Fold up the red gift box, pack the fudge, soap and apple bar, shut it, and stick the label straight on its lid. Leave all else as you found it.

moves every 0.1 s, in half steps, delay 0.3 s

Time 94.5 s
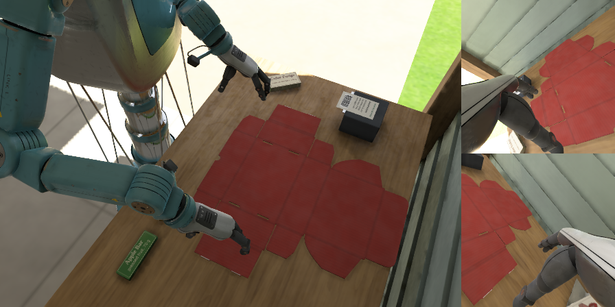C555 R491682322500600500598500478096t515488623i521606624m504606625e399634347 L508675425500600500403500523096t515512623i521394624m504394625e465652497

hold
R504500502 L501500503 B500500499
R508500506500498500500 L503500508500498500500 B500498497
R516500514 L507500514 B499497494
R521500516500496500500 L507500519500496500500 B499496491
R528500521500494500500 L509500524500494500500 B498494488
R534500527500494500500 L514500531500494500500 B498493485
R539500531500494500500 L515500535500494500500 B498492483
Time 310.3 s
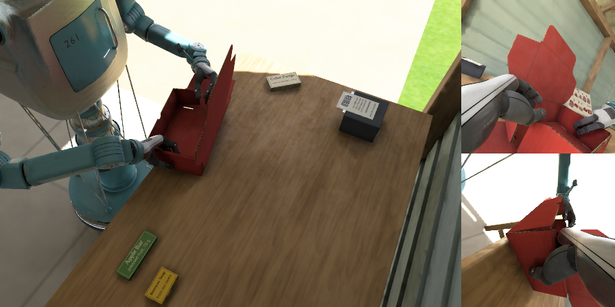C555 R457719395555583488526497596005t515538623i521558624m504559623e357678363 L475708452467519407415536538017t515453623i521423625m503420625e409692536

R500516500
R498518499
Rt503509498
hold
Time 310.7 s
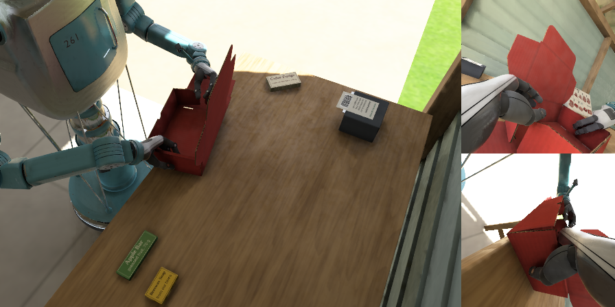C555 R457719395555583488526497596005t514538623i521558624m504559623e357678363 L475708452467519407415536538017t515453623i521423625m503420625e409692536

hold
R498512499t504510497
R500514500
R500516500
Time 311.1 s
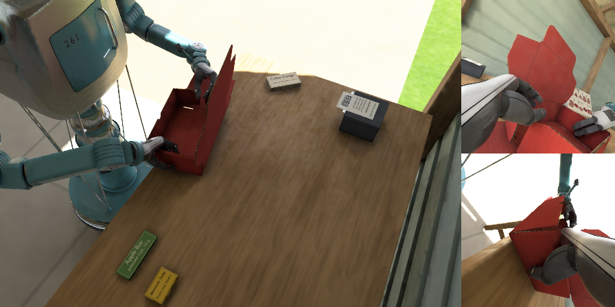C555 R457720395555582488526497596005t514538623i521558624m504559622e357678364 L475708452467519407415536538017t515453623i521423625m503420625e409692536

hold
R498516499
R498518499
hold
hold
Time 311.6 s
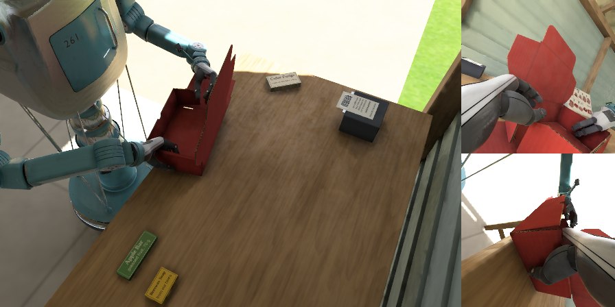C555 R457721396555582488526497596005t514538623i521558624m504558622e357678364 L475708452467519407415536538017t515453623i521423625m503420625e409692536

R500520500
R500522500
R498524499t503512496i500493498m500499501
R499526497
R499528497
hold
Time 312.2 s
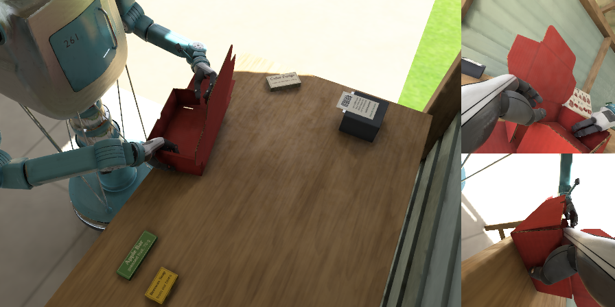C555 R457721396555583488527496596005t514538623i521557624m504558622e357679364 L475707452467519407415536538017t515453623i521423625m503420625e409692536

R499528497
hold
hold
hold
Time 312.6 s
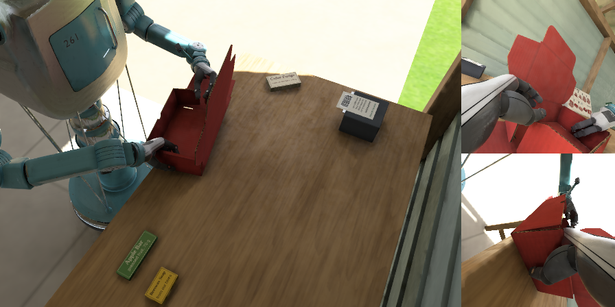C555 R457722396554583488527496596005t513538623i521557624m504559624e358679364 L475707452467519407415536538017t515453623i521423625m503420625e409692536

R499530497
R498530499497498497500
R498532499498498495500
R498534499498496495500
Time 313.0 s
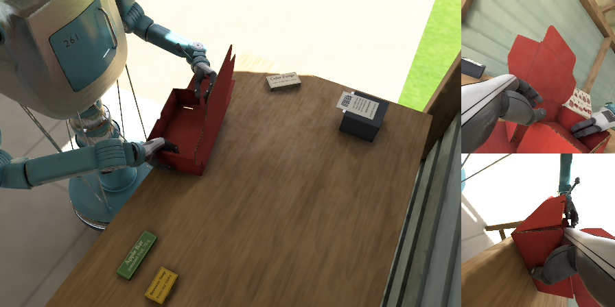C555 R457722396554583488527496596005t513538623i521557624m504559624e358679364 L475707452467519407415536538017t515453623i521423625m503420625e409692536

hold
hold
R498528499t503509497i500495498 L503488499t500515502i500509500m501512500
R498520499t501503499i500498499m500499500 L503474499t500533501i500503500m501506500
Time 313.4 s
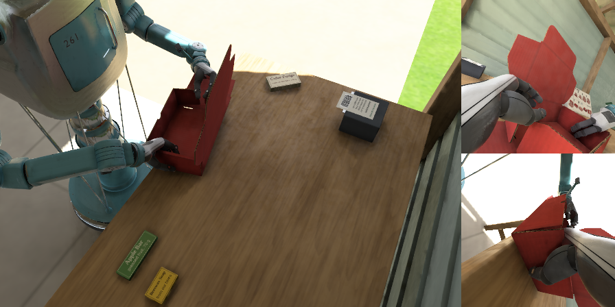C555 R457722396555583488527496596005t513538623i521557624m504559624e357679364 L475707452467519407415536538017t515453623i521423625m503420625e409692536

R499512497499498497500t500499500i500501500m500501500 L503468499t500533501i500496500m501498500
R499502497t500499500i500501500m500502500 L502472501t500527500i500487500m501488500
R501490498499498497500t500498500i500502500m500503500 L503480503502500501500
R500480500500498500500t500498500i500502500m500503500 L502488510504500502500m500494500
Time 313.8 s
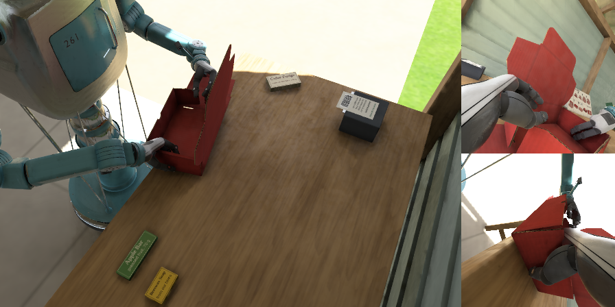C555 R457722396554583488527497596006t513537623i521557624m504559624e358679364 L475705452467519407415536538023t515465624i521428625m503427625e409692538

R500464500501500503500t501493500i500506500m500506500 L503492521512500503500t500502500
R500454500503500503500t501487501i500512501m500512501 L506494536519500507500
R500450500502500505500t502482501i500517501m500516501 L507496552527498508500
R502446501503500508500t501481501i500519501m500519501 L507494561533498509500
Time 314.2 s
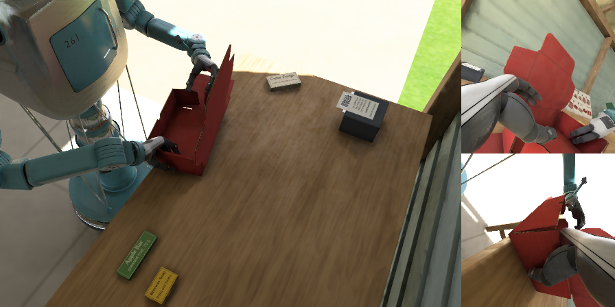C555 R457720395553584488526497597011t513535624i521560624m504562624e358678363 L475700453467520408414535538061t515491624i521415625m504416625e409691541

R501446503504500511500t501485500m500513500 L508494563533500509500
R501448503504500511500m500506500 L509494561532500508500
R501456503502500510500 L506496558524500505500
R501466503504500511500 L502500554518502499500
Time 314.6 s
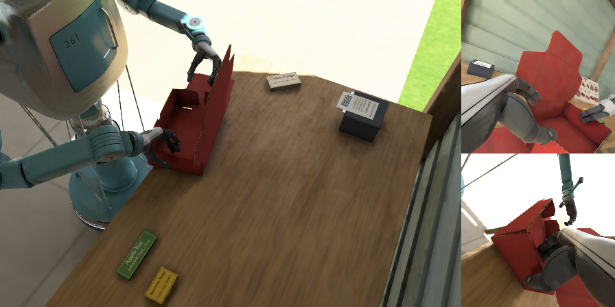C555 R457709396550586489526497596044t514518625i521577626m504578625e361675360 L477699464466536413412522543062t515492624i521415625m504415625e413684557

R502480505503500512500 L502502547511502494500
R506492507503500512500 L504502544507504490500
R512498517503500512500 L502506543506506487500
R518498528503500512500 L502508543506508483500
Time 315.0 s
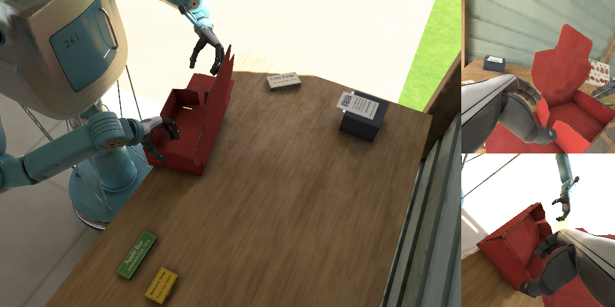C555 R456699396543590492527496596059t515509624i521584626m504584625e366672357 L478699477465551422412511547062t515492624i521415625m504415625e417673570

R521498540502500514500 L502510543505510480500
R524498548504500515500 L503510541506510478500
R525500551504500515500 L501512540507510475500
R526500549502500514500 L501514540505512474500
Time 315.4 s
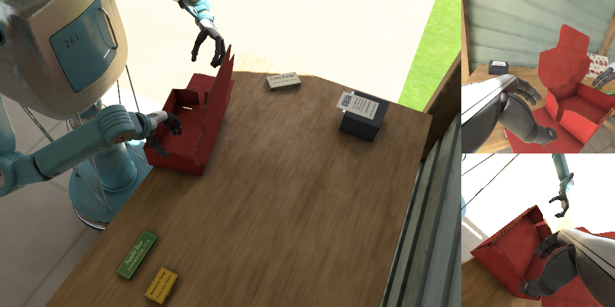C555 R458698400534594494527497596060t515509624i521584626m504584625e374672359 L478700487467558426415517551062t515492624i521415625m504415625e414671573

R524500544503500512500 L498518539505512474500
R522500539502500510500 L497520536506512472500
R514504526503500508500 L496520533504514471500
R511508514501500507500 L497518531504514471500
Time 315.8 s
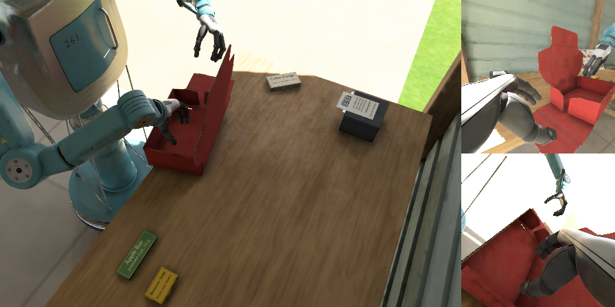C555 R463698411523597496527498596060t515509624i521584626m504584625e386672365 L479703496473567431424529558062t515492624i521415625m504415625e410671573

R509522509502500505500 L496522527504512471500
R507534508502500505500 L496526522504512471500
R506546507500500504500 L496528518504512473500
R506554505500500504500 L495528515503512475500
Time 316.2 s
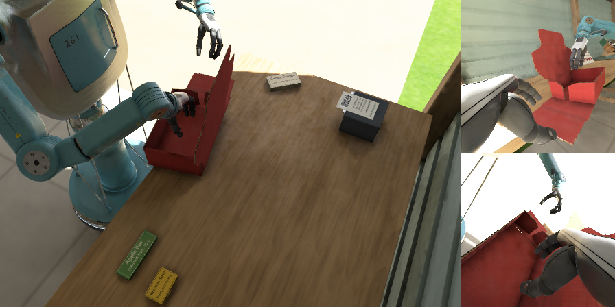C555 R467699417516599497528498596060t515509624i521584626m504584625e393672369 L479707504482574436438542566062t515492624i521415625m504415625e407673571

R505556504 L494532513501510474500
R504554506501500503500 L494540508500510476500
R503546503 L495556506498510475500
R502538501 L495572506495512473500
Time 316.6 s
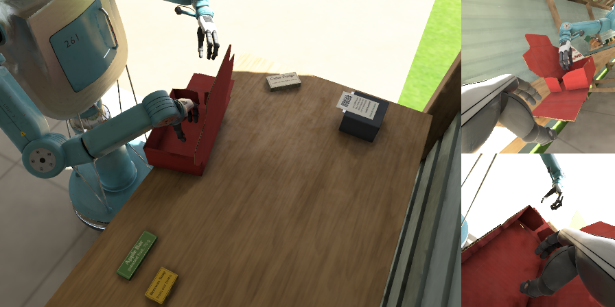C555 R468708418512599498528499596060t515509624i521584626m504584625e393674372 L478713508492579439454552572062t515492624i521415625m504415625e405675568

R503528499 L493582506490512473500
R502518501 L496586505490512473500
R502512501 L496578505492512479500
R500512500 L498562504496510485500
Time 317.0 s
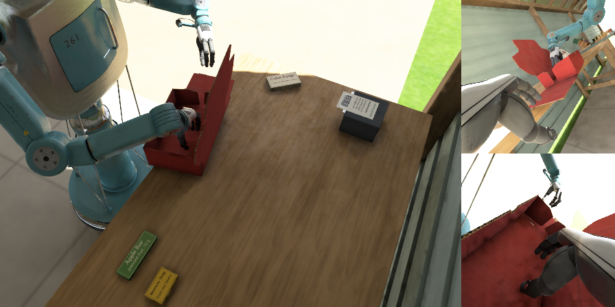C555 R469719419510599499528499596060t515509624i521584626m504584625e393676375 L477725510503578437471561574062t515492624i521415625m504415625e405680562

R500510500 L498542495498508490500
R500508500 L498524486500506496500
R498510499 L497516472501506498500
R499512497t500501500i500501500 L497514459503506499500
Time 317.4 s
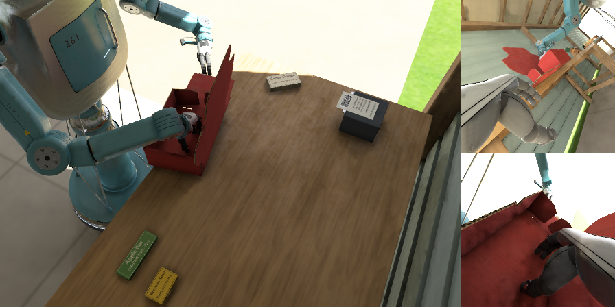C555 R469722419511599498528499596060t515509624i521584626m504584625e393676376 L477741511510572431488570571062t515492624i521415625m504415625e415686553

R499514497 L497510448502504501500
L495506445501504503500
L497504463
L500502487
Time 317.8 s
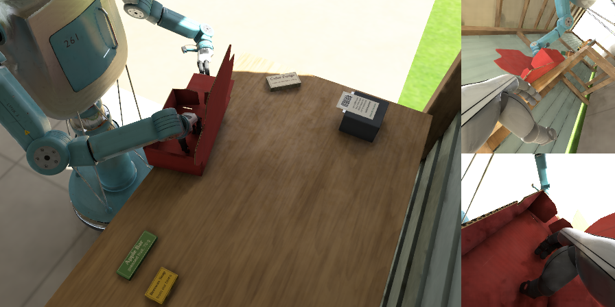C555 R469722419511599498528498596060t515508624i521583626m504584625e393676376 L476746505509571430493570571062t515492624i521415625m504415625e418687549

Rt500502500 Le499498506
Ri500502499
hold
hold
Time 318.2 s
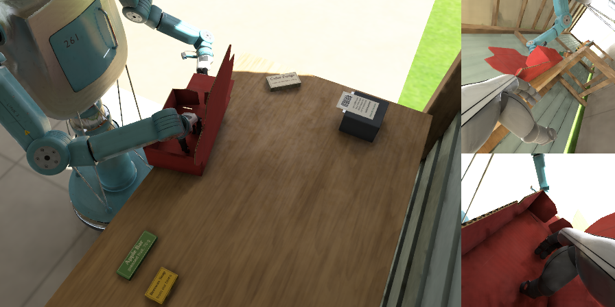C555 R469722419511599498528499596060t515508624i521584626m504584625e393676376 L475746497507572430494570571062t515492624i521415625m504415625e417689546

hold
R498514499502500501500 L502500501
Ri500501501 L502502501
hold
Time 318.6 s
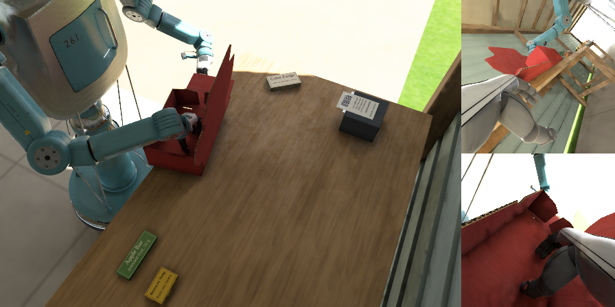C555 R469722419511599498528499596061t515509624i521585625m504584625e393676376 L475746497507572430493570571062t515492624i521415625m504415625e417688547

Rt501503501i500501501
hold
hold
L499480497498502499500
L495462496497504501500
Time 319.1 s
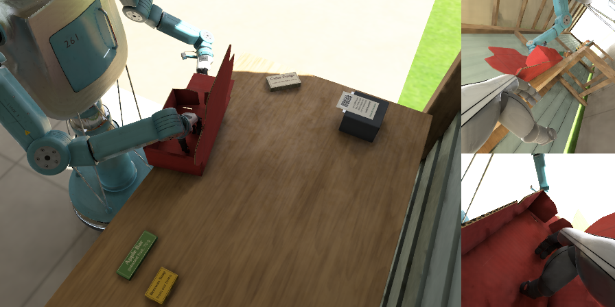C555 R469722419511599498528499596061t515508624i521584625m504584625e393677376 L475747497507572430494570571062t515492624i521415625m504415625e417688547

Rt501504500 L493456497497504501500
L494456495496504500500
L496458494496506500500
L499462493496506500500
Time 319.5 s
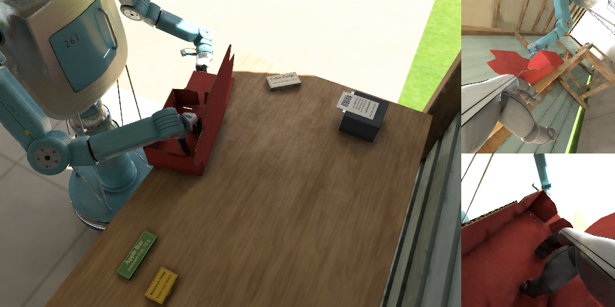C555 R469722419511599498528499596060t515509625i521584625m504584625e393676376 L474741497505571430495571571062t515492624i521415625m504415625e415688548

L502464492496506500500
L502464492496506500500m500499500
L504466491496508500500
L505468489497508501500
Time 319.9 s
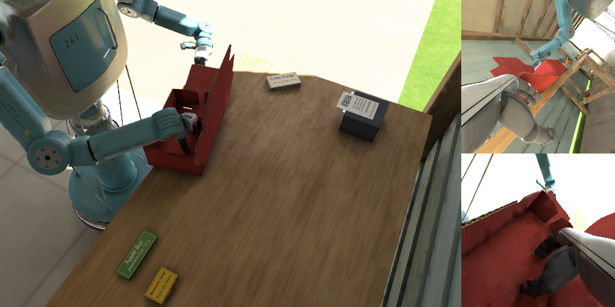C555 R469722419511599498528499596060t515509625i521584625m504584625e393676376 L473732495503569428498572569062t515492624i521415625m504415625e412687551

L506470487498508499500
L506474487498508499500m500498500
L509476489496508500500
Rt501504500 L510478492497506501500
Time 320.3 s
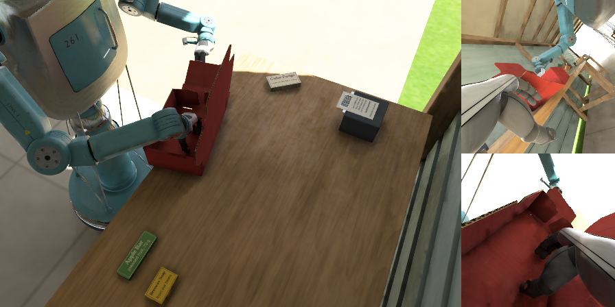C555 R469722419511599498528499596060t515509625i521584625m504584625e393676376 L474725493498567426501574567062t515492624i521415625m504415625e413686553

L507488494500504500500
hold
Rt501505500i499501500
hold
